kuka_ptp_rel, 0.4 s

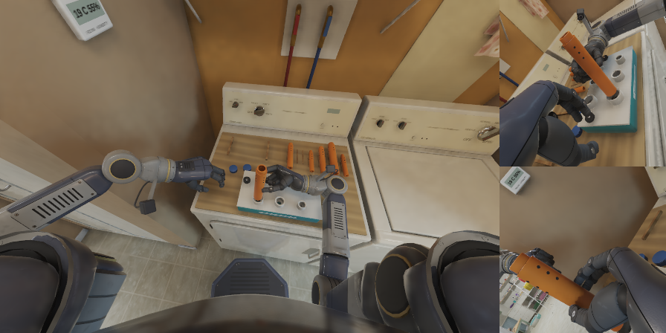R joints 25 2 -13 92 91 -93 5, 366 -38 1092, -46 89 2, 89 46 -1, 25, tips 15 26 124, 24 66 125, 7 66 125, -10 42 56, -22 42 51. L joints 80 78 -101 123 105 -42 -40, 355 117 1101, 9 -26 -96, -33 90 -27, 35, tips 15 -22 125, 24 -72 126, 7 -72 126, -10 -40 66, -21 -39 60. Torso joints 715. Base. Head 0 55. Camera 105 1 1565, 57 0 -82, 0 -100 0

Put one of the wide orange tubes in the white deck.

R: PTP_REL {A1 -0.16, A2 0.11, A3 -0.10, A4 -0.96, A5 -0.04, A6 0.25, A7 -0.86}
R: GRIP(10.1)
L: GRIP(35.6)
